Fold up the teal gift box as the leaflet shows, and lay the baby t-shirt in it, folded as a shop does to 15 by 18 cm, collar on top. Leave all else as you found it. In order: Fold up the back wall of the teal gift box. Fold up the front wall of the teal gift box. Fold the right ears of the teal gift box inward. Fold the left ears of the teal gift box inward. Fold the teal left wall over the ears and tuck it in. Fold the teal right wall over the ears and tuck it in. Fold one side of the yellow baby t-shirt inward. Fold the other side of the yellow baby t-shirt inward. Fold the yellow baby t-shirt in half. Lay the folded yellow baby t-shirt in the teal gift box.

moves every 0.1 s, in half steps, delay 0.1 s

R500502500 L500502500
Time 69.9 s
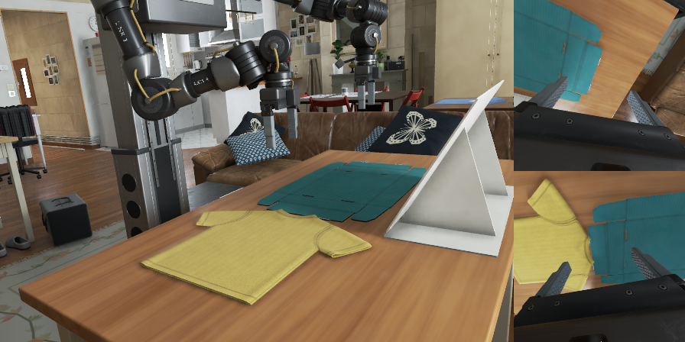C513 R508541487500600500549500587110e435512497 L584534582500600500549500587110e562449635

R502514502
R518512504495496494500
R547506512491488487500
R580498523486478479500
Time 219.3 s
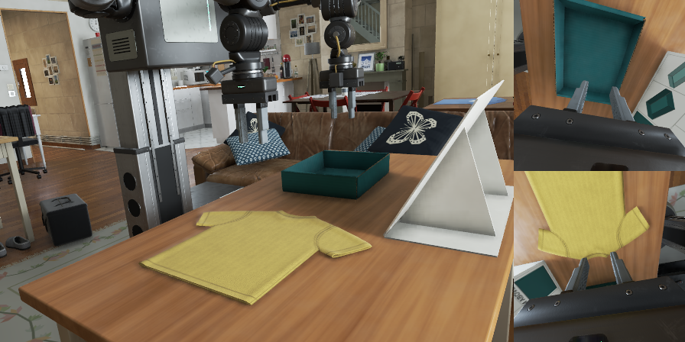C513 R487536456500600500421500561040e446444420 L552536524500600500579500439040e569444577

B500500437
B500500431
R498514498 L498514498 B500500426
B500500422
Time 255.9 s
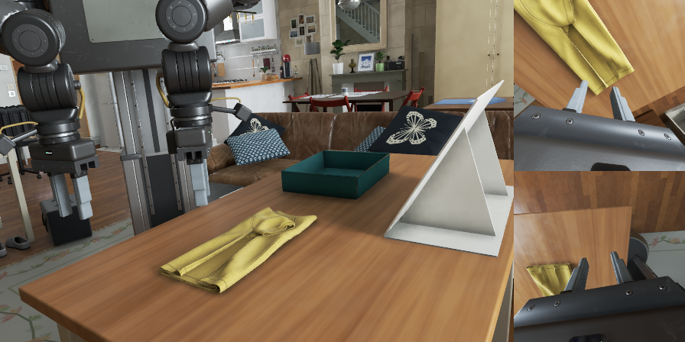C513 R413553414500600500411500546042e363456398 L469552417500600500504500400042e516449433

L498502498
hold
hold
hold
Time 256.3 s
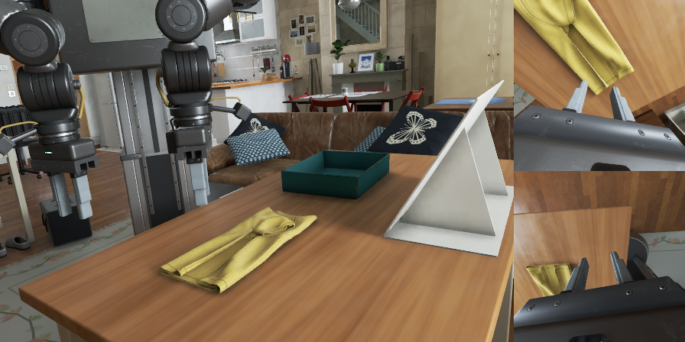C513 R413554414500600500411500546042e363456398 L468552416500600501504501400042e516449433

hold
R516502504498486498500 L503502490502508500500 B500500500
R533502505496470496500 L504502476504516500500
R547504508495460494500 L505504467504522502500
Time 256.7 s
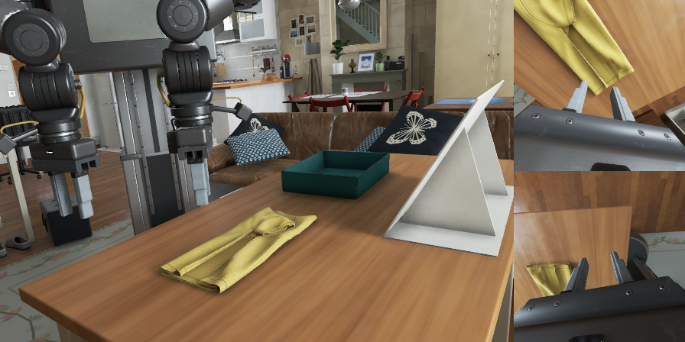C513 R415554415501600500409501541042e365457398 L468552415500600501501501400042e515448433

R549504507495460494500 L507506469504524502500
R547506508495462494500 L509510471504524502500
R547506506495460494500 L507510471504522500500
R545508504495460494500 L505512471504522500500
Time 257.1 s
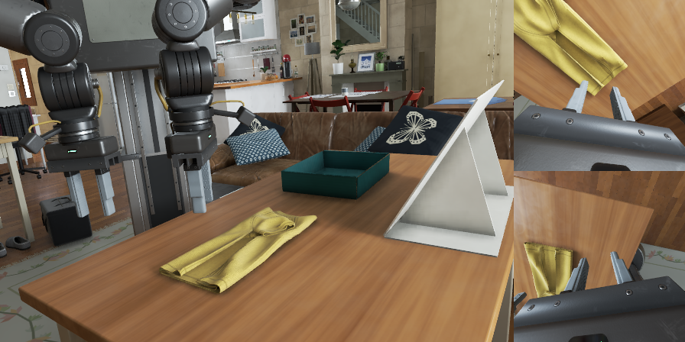C513 R424554415505600497401505515042e372458398 L470553408500600505485505401042e512449432

R544510502495460494500 L505514469504522500500
R542512500495462494500 L505520471504522502500
R544514498495462494500 L508522473504522502500
R542516498495462494500e520496502 L508526477504522500500e472524497
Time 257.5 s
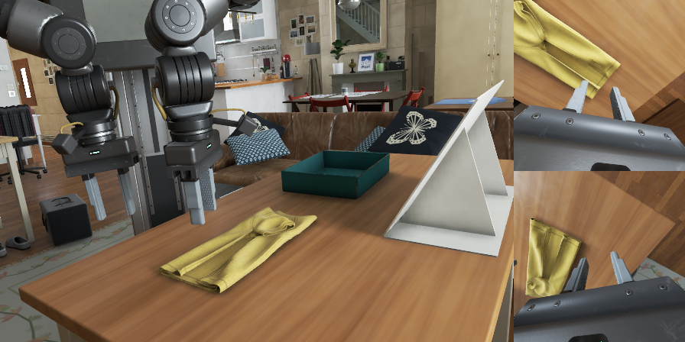C513 R432556415509600497401509489042e377459399 L470556402500600508471508405042e506451431

R544520498495460494500 L506528479504522500500
R542522496495460494500 L502530484504522500500
R538526496495460494500 L502530484504524502500e468530497
R534528497495460492500 L503532488504524502500e472536501
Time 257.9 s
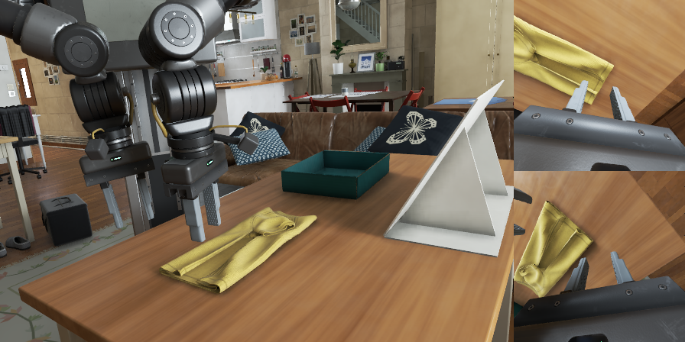C513 R440560414514599497408512462042e382461400 L471561398502599511457511411042e501458431

R534530495495462492500 L505534491504522500500e470542501
R535532493495462494500 L503534494504520500500e466536503
R531534493495462494500 L502536496504518500500e462536504
R526536496495460494500 L504536496
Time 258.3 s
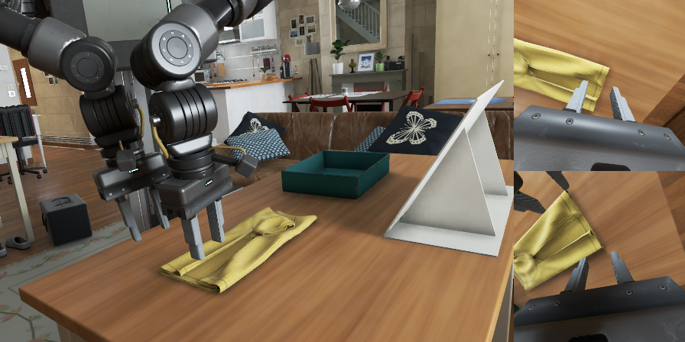C513 R446566412518598498422514439042e385465402 L471567396503599514444514418042e495467432

R520538496495462494500 L502536498500504500500
R514542497495468494500 L502536498e477532508
R510540497498478496500 L500536500e477532508
R506528499498488498500 L502524500
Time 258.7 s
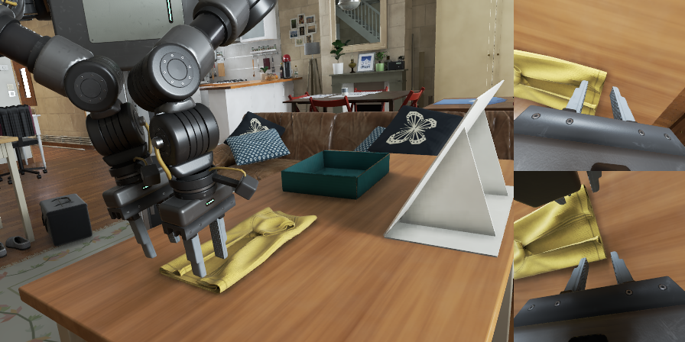C513 R450573411522598501439514422042e387469403 L471574395504599515441514420042e490474433

L502510500
hold
hold
R500502502
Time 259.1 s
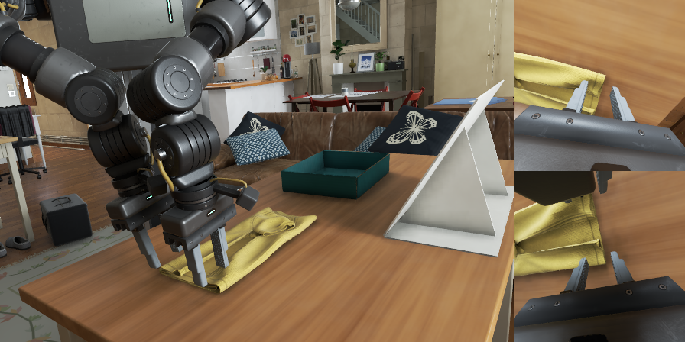C513 R450575411522597501441514420042e388470403 L472576395504599515441514420042e489475434

hold
hold
R502498502 L502498502
R502494504 L502494504
R502492504 L500492504
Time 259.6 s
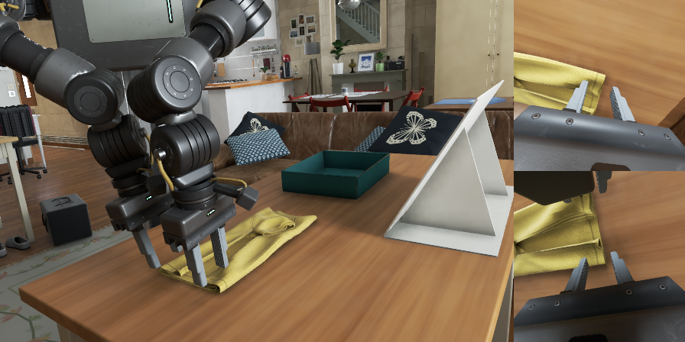C513 R450575411522597501441514420042e388470403 L472576395504599515441514420042e490474433

hold
R500498502 L502498502
hold
hold
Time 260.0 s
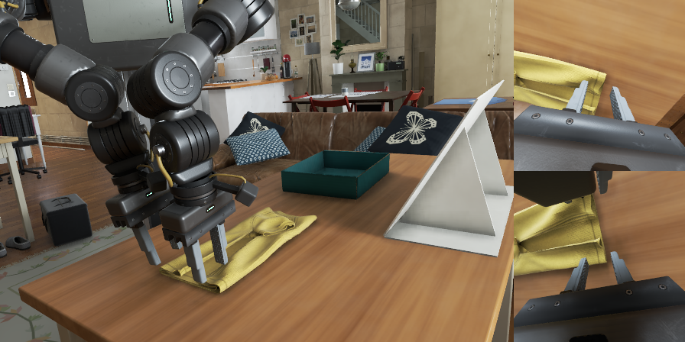C513 R450574411522597501441514420042e387469403 L472575395504599515441514420042e491474433

hold
R502510502 L502510504
R502518502498500502500 L502518504498500502500
R502524502496500502500 L503524506496500502500
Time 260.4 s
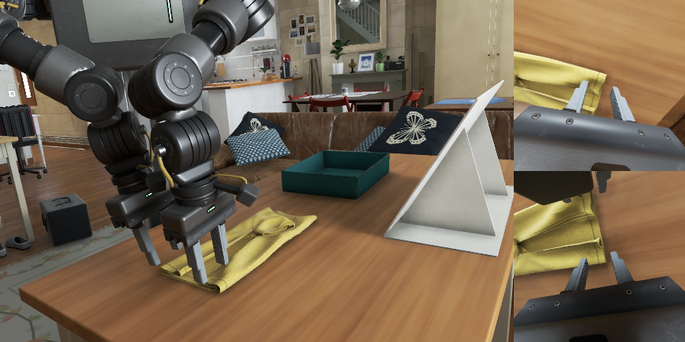C513 R450575411522598501441514420042e388470403 L472576395504599514441514420042e491475434

R502526502496500502500 L502524504496500502500
R502526504496500502500 L502524504496500502500
R502526504496500502500 L500522502496500502500
R500524504496500502500 L502522504496500502500
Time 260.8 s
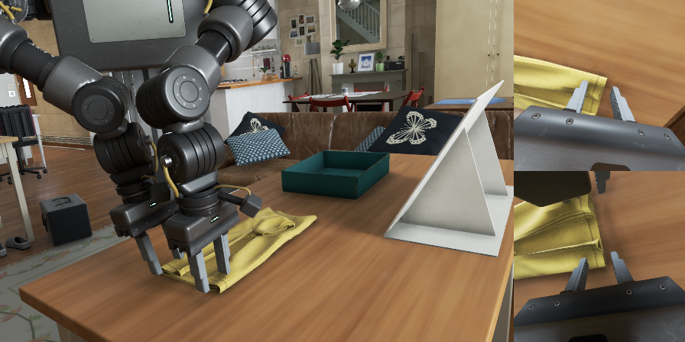C513 R450580412520598498441511420042e390474405 L472580396502599512441511420042e492477434

R500522504496500502500 L500522504496500502500
R502514502 L502516504
R502508502
hold
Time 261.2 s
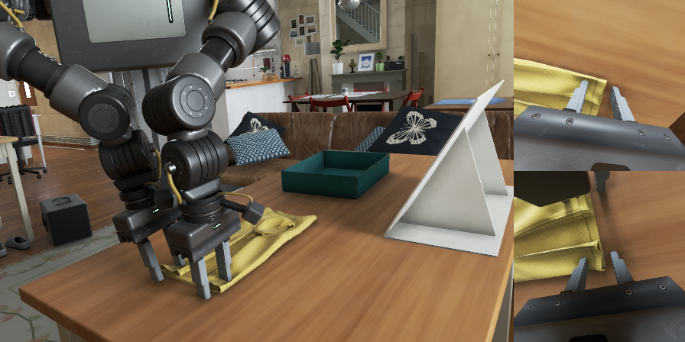C513 R450582412519598496441509420042e391475406 L472583396501599510441509420042e493479435

hold
R502508502500500500496 L502506504500500502496
R504508504500500500492 L502506504500500500492
L505506506
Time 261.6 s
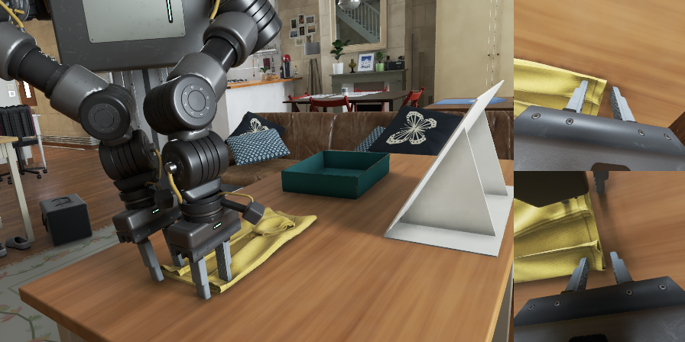C513 R450582412519598496441508420034e392475406 L472583396501600510441508420036e494479435

R507506507502500500495 L505506508502500500493
R505506508 L505504508
R505506508500500500492 L503504508500500502493
L505504508
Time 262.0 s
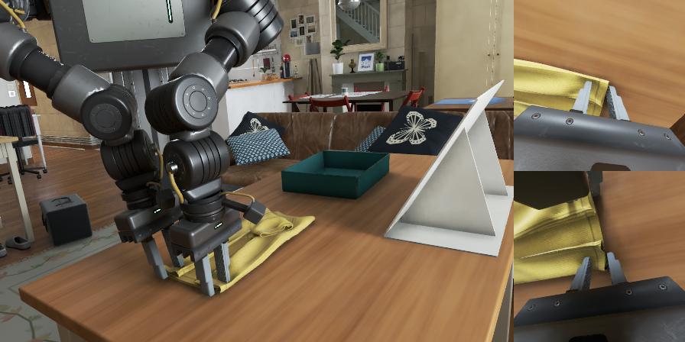C513 R451582413519598497441509420022e392475406 L473583397501599510441509420023e495479435

R503508506500500500497 L505504506500500500496
R503508508 L504504504
R503506506500500500496 L504504504500500500495
R505506508 L506504503
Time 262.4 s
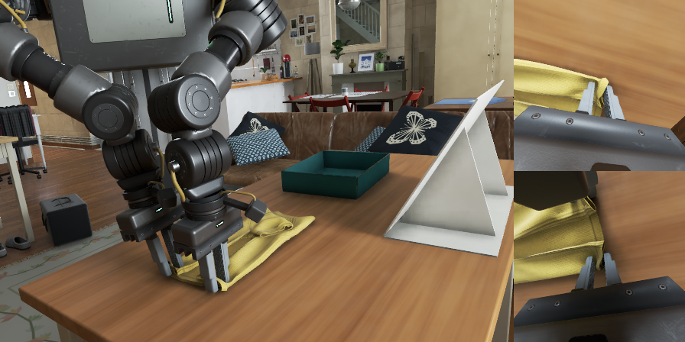C513 R452582413520598497441509420015e392476406 L473583398501599511441509420014e497478435

R505506506500500502495 L506506503500500500496
R505506508
R503506506500500500497 L504506504500500500497
R503506506 L505504506
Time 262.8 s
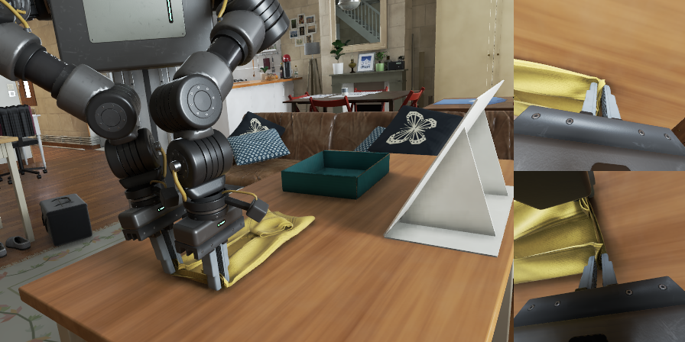C513 R452582414519598497441509420006e393476406 L474583398501599511441509420007e497478435

R503508506
L504506504
hold
hold
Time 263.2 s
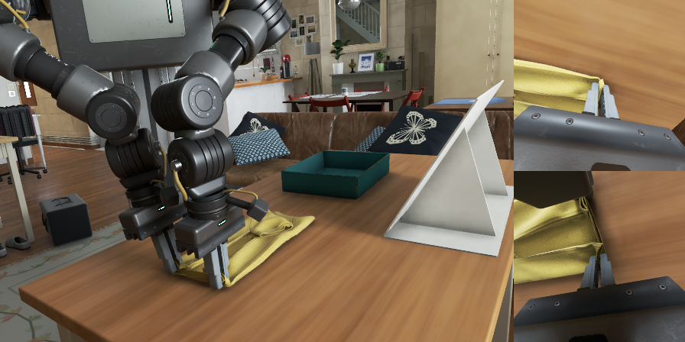C513 R452582414520598496441509420006e393476406 L474582399501599510441509420007e498478435

hold
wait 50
R503494506 L504492504
R503480506500498502500 L505476506498500502500
R505464506498500502495 L505464506498500502495
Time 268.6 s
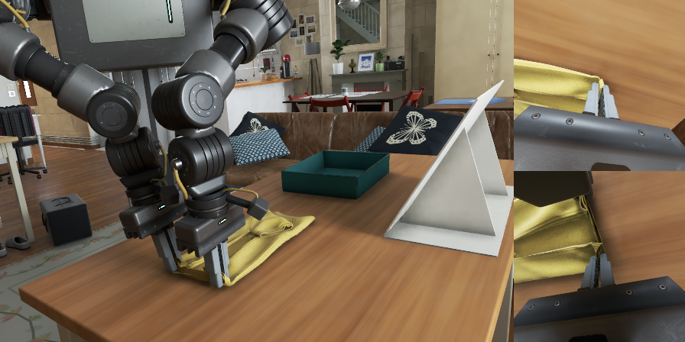C513 R452581415519598497441509420005e393475406 L474581399501599510441509420006e501476435

R507454509498500502500e505454489 L507458509
R509448513496500502500e511448491 L507452513498500502500
R512446519e513448493 L512446519
R516446525498500502500 L516440525498500502500
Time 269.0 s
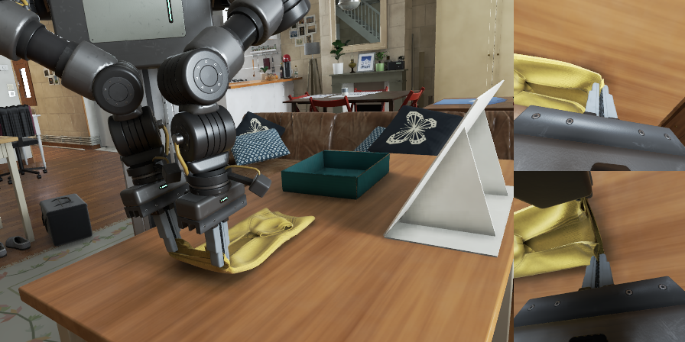C513 R454571417518598495441507420003e395467405 L475571401500600509441507420004e509469434

R523442530498500502500 L523438530496500502500
R528442538496500502500 L526440538
R530444545496500502500 L530444545498500502500
R533450551 L533450551498500502500
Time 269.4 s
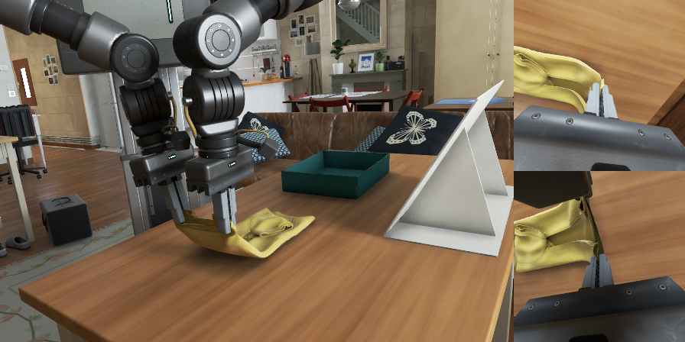C513 R458559423517598493441505420003e401459406 L480559408499600507441504420004e523461436

R535456555498500504500 L535456555498500502500
R539462557498500504500 L540462559498500502500e565456528
R542464558496500502500 L544464558498500502500e565458532
R540472559496500502500 L544472558498500502500
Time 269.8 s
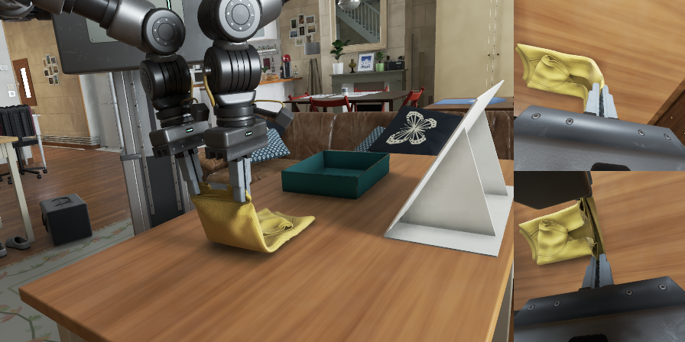C513 R466551434516598492441503420003e412454411 L487551418497600505441502419004e536454442

R538478559 L541480554498500502500
R533486549498500502500 L535488547
R528492538 L527494536
R516498523 L516498523
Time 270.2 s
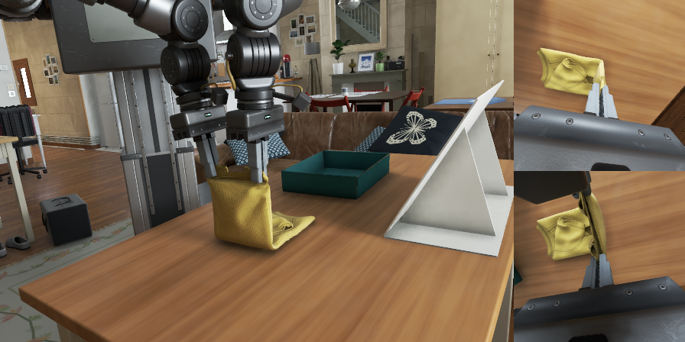C513 R472547443514598490441501419003e421452417 L494547427496600504441501419004e546452448

R507500509
hold
hold
hold
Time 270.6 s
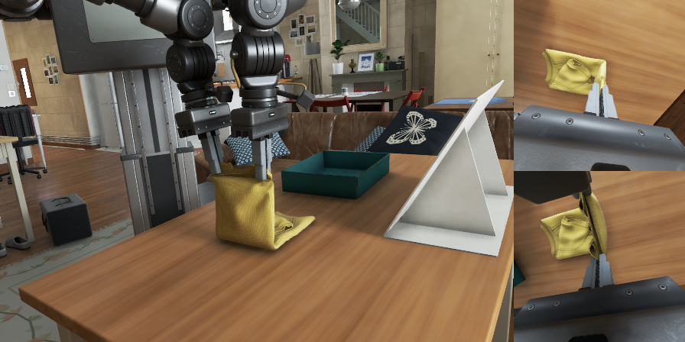C513 R473547444515598490441501419003e422452417 L495547428496600504441501419004e547452449

L502502502498500502500
R504502504
hold
hold
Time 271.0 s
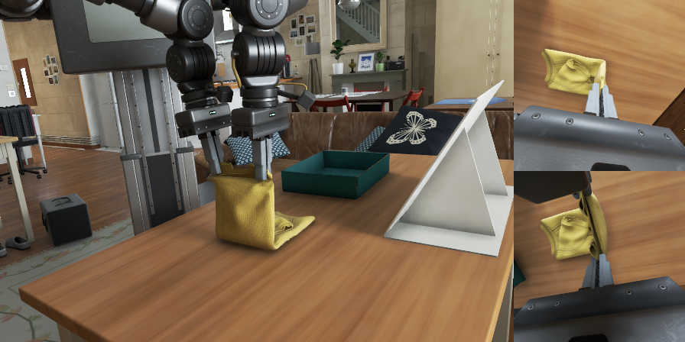C513 R473547444514598490441501419003e422452418 L495547428495600504441500419004e548452449

hold
hold
R500502500 L500502500 B500500501
B500500502
R500502500 L500502498500502500500 B499500505
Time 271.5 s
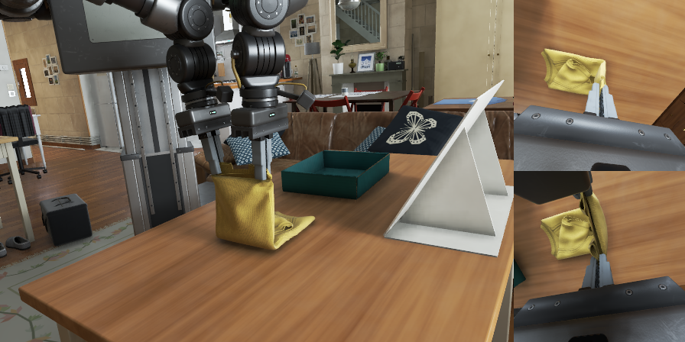C513 R473547444515598490441501419003e422452417 L495547428495600504441500419004e548452449

R498502500498502500500 L498500498 B499500507
R496500498 L496500496 B499500509
R493500495 L493500493498502500500 B499500510
R491502491500504502500 L491502489 B499500511
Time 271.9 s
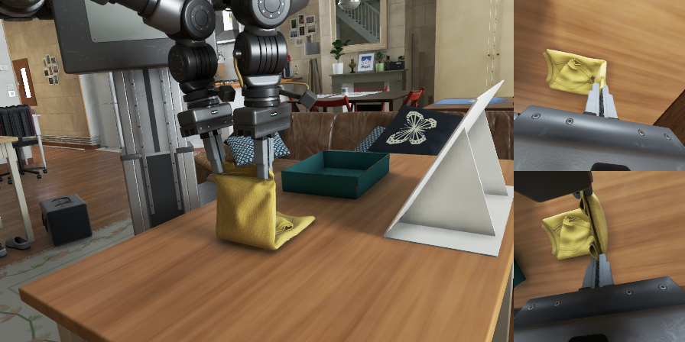C513 R474547445515598490442500419003e424452417 L496547429495600504442500419004e548452451

R489504491 L487502487500504500500 B499500513
R489510489500506500500 L484510483500506500500 B499500515
R487516489500506500500 L482516484500506500500 B498500516
R485514485500506500500 L482514482500506500500 B498500517
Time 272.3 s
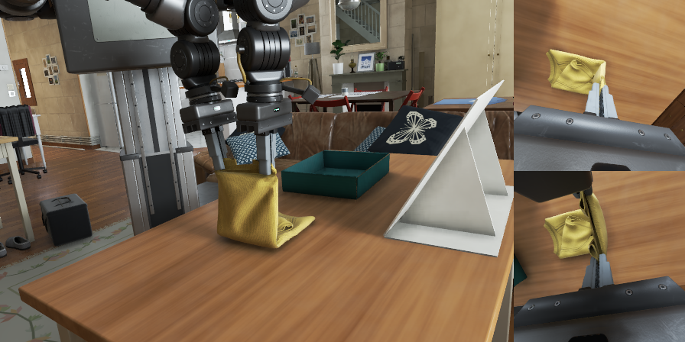C513 R475545445514598490443500418003e426451416 L497546430496600504442500418004e547451455

R482514484500506500500 L478514480500506500500 B498500519
R480514482500508500500 L478514478500508500500 B498500520
R478514482500508500500 L475514474498508500500 B498500521
R476514480500508500500e483490486 L473514472498508500500 B498500522
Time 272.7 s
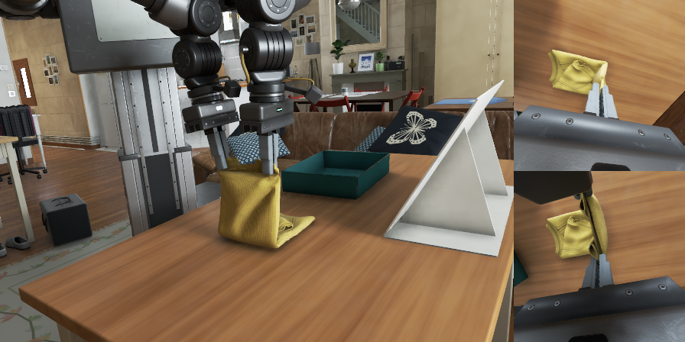C513 R476545446515598490443500418003e429451414 L498546431495600504443500418004e546451459

R476514480500508500500e483492488 L471514473500508500500 B498500523
R476514478500510500500 L471514471500508500500 B497500523
R476514478500510500500 L469514469500510500500 B497500524
R474512476500510500500 L467512469498510500500 B497500524
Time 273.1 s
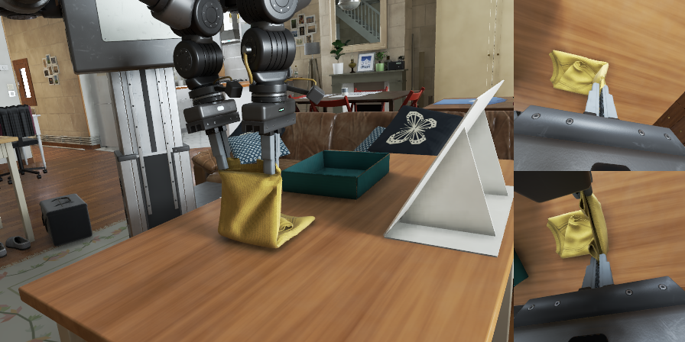C513 R477546447515598490444500417003e432449413 L499546431495600504444500417004e544452464

R474514476500510500500 L467514469498510500500e461492469 B498500525
R472514475500510500500 L467514467500510500500e459496472 B498500525
R472514475500510502500 L469514465500510500500e457494468 B497500525
R472514475500510502500 L465514467500510500500e459502472 B497500524
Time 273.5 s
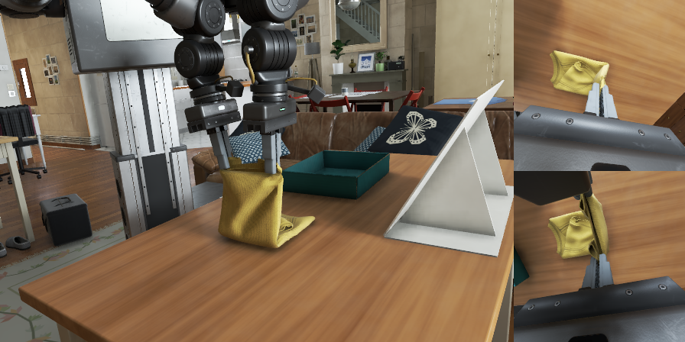C513 R477545447515598491445500417003e436449410 L500546432495600503444500417004e541451468

R472514475500510500500 L465512467498512500500 B497500525
R472514475500510500500 L465512469498512500500 B497500524
R472514475500512500500 L467514467500510500500 B497500523
R472514477500512500500 L467514465500510500500 B498500522
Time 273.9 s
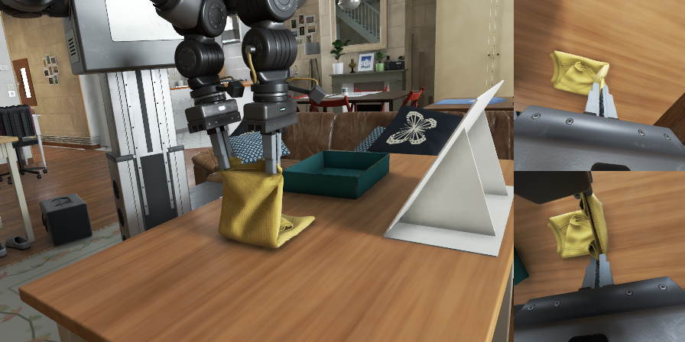C513 R477545447515598491445501417003e439449408 L500546432495600503444500417004e536451472

R472514477500510500500 L467514467500510500500 B498500523
R474514476500510500500 L469514469498510500500 B497500522
R474514478498510500500 L469514471498508500500 B497500520
R474514480498510500500 L469514473500510500500 B498500519
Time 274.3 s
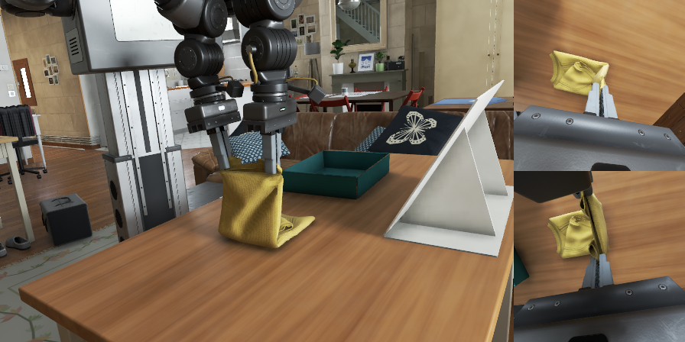C513 R477545446515598491444501417003e442449406 L499546431495600503444500417004e532451476

R474514480500508500500 L469512473500510500500 B498500518
R478514478500508502500 L473514472500508500500 B498500516
R478514482500508502500 L475514474500506500500 B499500515
R480514484500508500500 L476514478500508498500 B499500514
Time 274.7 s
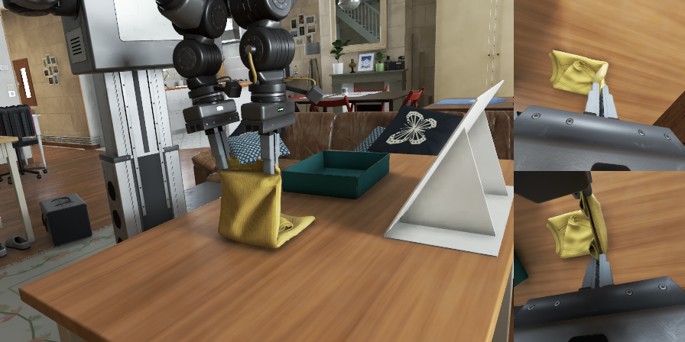C513 R476545446514598490443500418003e445449405 L498546431495600503443500418004e527452477

R483514486500506500500 L480514480 B499500512
R483514488500506500500 L480512482498506500500 B499500510
R483512488500506500500 L480512484498506500500 B499500509
R487514489 L485514485500506500500 B499500507
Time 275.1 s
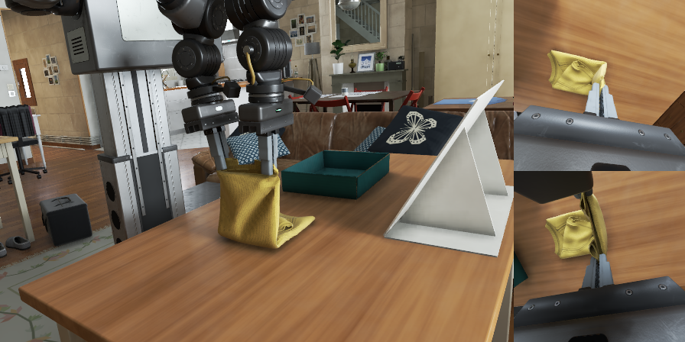C513 R475545446514598490442500418003e445449403 L498546430496600503443500418004e523452478

R489514491500504500500 L487514489500504500500 B499500505
R489514493 L489514491500502500500 B499500503
R491514495 L489514493500502500500
R494514497500502500500 L491514495500502500500
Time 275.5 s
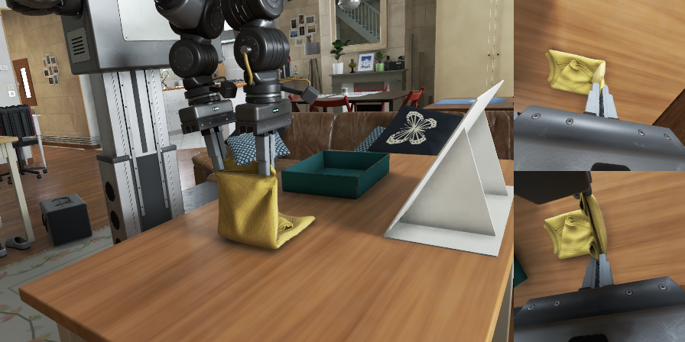C513 R474545445515598490442500419003e445449402 L496546429496600503442500419004e520452478

R496514498 L496514496
L498514498
hold
R500514500
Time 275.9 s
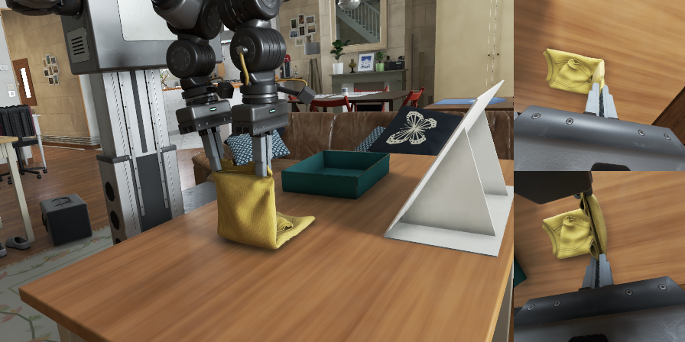C513 R473545444514598490441501419003e444449402 L495546428496600503441500419004e519452478

hold
L500514500500502500500
hold
hold
L500512500
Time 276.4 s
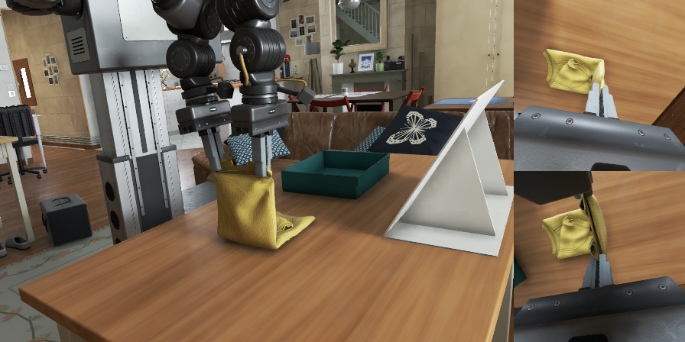C513 R473546444515598490441501419003e444449402 L495546428496600504440500420004e519452477

R500502502 L500502502
R507504513498500500500 L509504513498500500500
R519510528496500502500 L521510528496500502500
R533522547496500504500 L532520545496500504500
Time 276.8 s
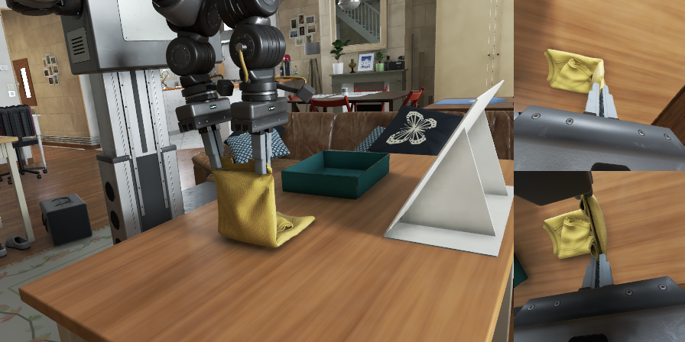C513 R474544445515598490441500419003e447448405 L496544429496600503440500420004e523451479

R544524560496500504500 L541526556496500504500
R546530566494500503500 L546534562496500504500
R544536562494500503500 L544540560494500505500
R540544559494500503500 L540546559494500505500
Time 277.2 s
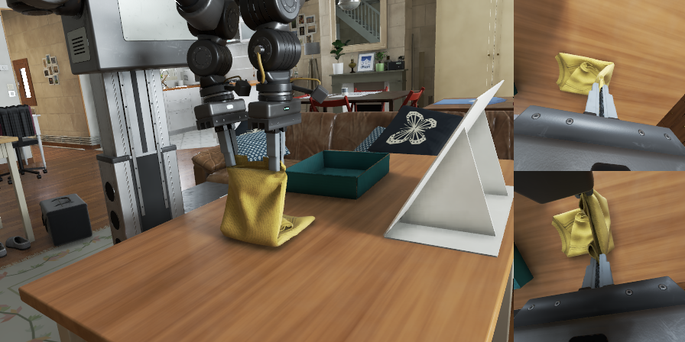C513 R482547457512598487441496419003e459451418 L504547440493600500440496420004e537453489

R537552553496500502500 L537552555
R533558551496500502500 L535558551496500502500
R530562545496500502500 L532560545494500505500
R526566542494500503500 L528564542
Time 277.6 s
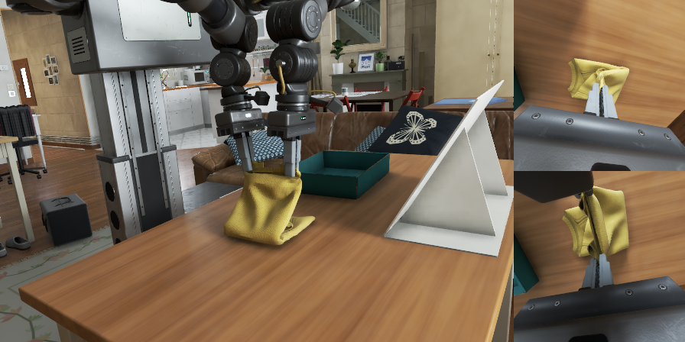C513 R489554467510598484441492420003e467459430 L511555450491600497440493420004e547459498

R521566536494500503500 L523566536494500505500
R517564531496500502500e517534553 L517566529e517532527
R512562521496500502500 L514562521496500502500
R507558513496500502500e503540530 L507556511496500502500
